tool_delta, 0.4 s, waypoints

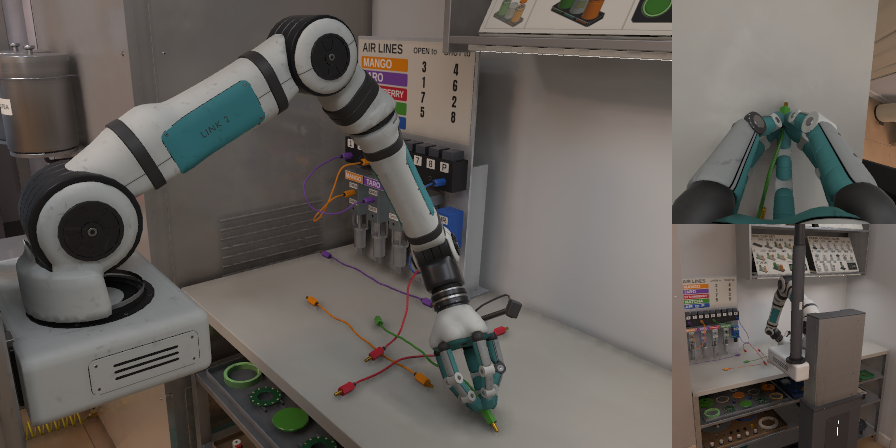R 225 562 806, 23 75 -61, -97 20 -12, 5, tips 0 -12 149, 10 -4 147, 5 8 146, -6 9 147, -10 -4 148. Base. Camera 594, 0 32 95, 100 0 0

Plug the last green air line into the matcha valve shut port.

R500500500500500500495t500504497i485506490m497494497r508491494l510503494 B500500500
